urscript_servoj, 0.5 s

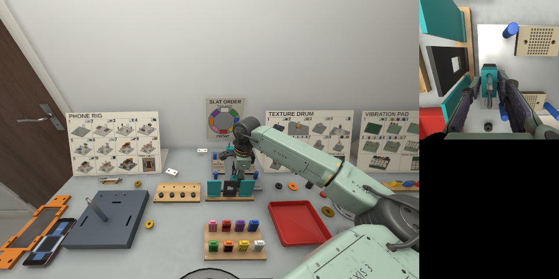R joints 75 98 -83 116 -80 93 -48, 646 -119 62, 0 0 -100, 100 0 0, 33. Torso joints 611. Base. Head 0 36. Camera 244 0 557, 81 0 -59, 0 -100 0
servoj([1.3010, 1.7046, -1.4446, 2.0203, -1.3974, 1.6214, -0.8344])
rq_move(184)
set_torso([0.611])
set_base([0.000, 0.000, 0.0000])
set_head([0.0009, 0.6285])

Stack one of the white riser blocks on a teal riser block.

servoj([1.2983, 1.7292, -1.4083, 2.0044, -1.3602, 1.6457, -0.8391])
rq_move(178)
set_head([0.0024, 0.6287])
